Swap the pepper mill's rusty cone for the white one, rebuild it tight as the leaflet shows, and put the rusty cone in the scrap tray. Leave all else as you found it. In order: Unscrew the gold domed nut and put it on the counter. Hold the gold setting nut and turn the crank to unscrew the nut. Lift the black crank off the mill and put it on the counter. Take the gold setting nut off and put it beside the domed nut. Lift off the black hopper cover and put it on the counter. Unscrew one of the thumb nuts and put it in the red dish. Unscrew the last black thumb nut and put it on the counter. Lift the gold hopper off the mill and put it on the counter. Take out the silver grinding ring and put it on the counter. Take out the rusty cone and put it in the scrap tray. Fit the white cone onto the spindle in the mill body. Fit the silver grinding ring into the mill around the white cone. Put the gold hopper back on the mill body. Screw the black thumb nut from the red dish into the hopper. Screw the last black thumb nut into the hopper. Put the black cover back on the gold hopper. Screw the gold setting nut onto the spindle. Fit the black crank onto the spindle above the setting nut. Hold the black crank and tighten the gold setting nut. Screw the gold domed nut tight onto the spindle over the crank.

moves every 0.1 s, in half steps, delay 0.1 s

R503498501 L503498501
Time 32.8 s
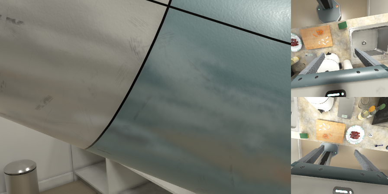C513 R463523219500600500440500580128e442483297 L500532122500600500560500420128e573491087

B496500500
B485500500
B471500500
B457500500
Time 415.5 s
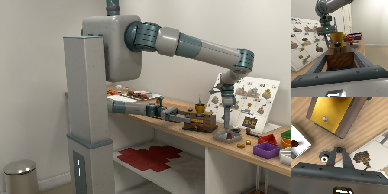C513 R607651709500600500515500599023e603549631 L563638714587508451451500413100e420618754

R497456499500472500500
R496440498500460500500
R494438497500454500500
R494440497500452500500
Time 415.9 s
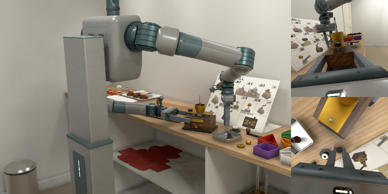C513 R607648709500600500507500600023e604546630 L563638714587508451451500413100e420618755

R493442495500452500500
R494442497500452500500e509460495
R489444497500452500500
R485446494500452500500
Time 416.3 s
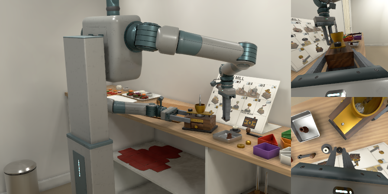C513 R606637708500600500478500598023e606541628 L563638714587508451451500413100e420618754

R477450488500452500500
R472452484500452500500
R470454483500452500500
R468454484498452501500
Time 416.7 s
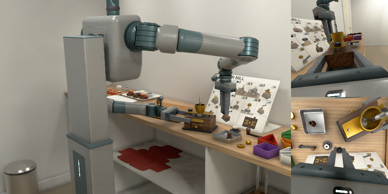C513 R604629707500600500453500588023e607535626 L563638714587508451451500413100e420618754

R470454483498452501500
R470454483498452501500
R470456483500452500500
R464468486500452500500
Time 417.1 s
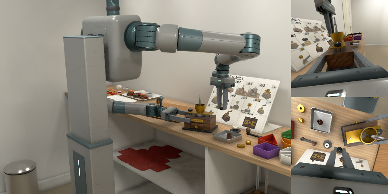C513 R599622704500600500432500573023e607531623 L563638714587509452451500413100e420618755

R460480486500454500500e502482496
R459488489500454500500
R457494490498452501500
R457496490498452501500
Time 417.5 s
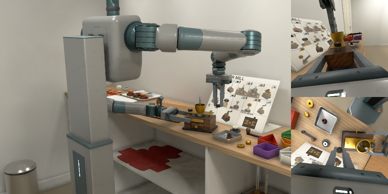C513 R594618702500600500416500554023e608528621 L563638714587509451451500413100e420618755

R457496490498452501500
R458496491500452500500
R459496493500454500500
R470496496500466500500
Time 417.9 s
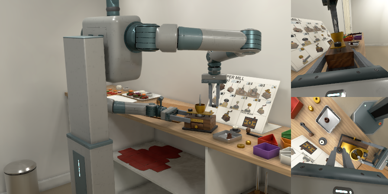C513 R587618701500600500405500530023e608527622 L563638714587508452451500413099e420618755

hold
hold
hold
hold
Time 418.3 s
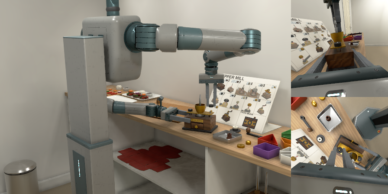C513 R584618700500600500401500515023e608527622 L563638714587508452451500413100e420618755

hold
R495506503 L500498500500498500490
R494514506 L500498500501498502490
R492520509 L500498500501498502490
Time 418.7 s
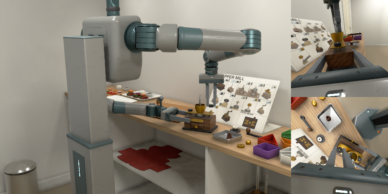C513 R584618700500600500401500515023e608527623 L563638714587508451451500413100e420619754

R494522510
R495520507
R498516504
R498514501
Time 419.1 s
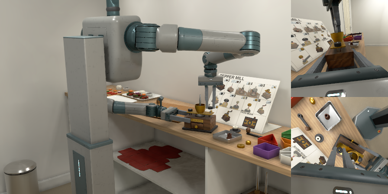C513 R583621702500600500401500515023e608529625 L563638714587508451451500413100e420618755

R497510499
R497508499
R497506499
R498506501
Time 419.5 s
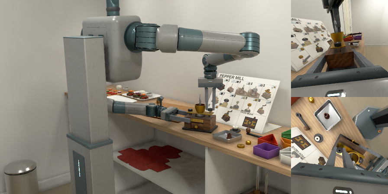C513 R583624702500600500401500515023e607531625 L563638714587508451451500413100e420618755

R499506498
R499508498
R499510498
hold
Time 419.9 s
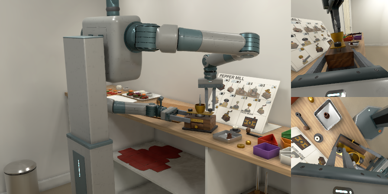C513 R583624702500600500401500515023e607531625 L563638714587508451451500413100e420618755

hold
hold
hold
R497500499
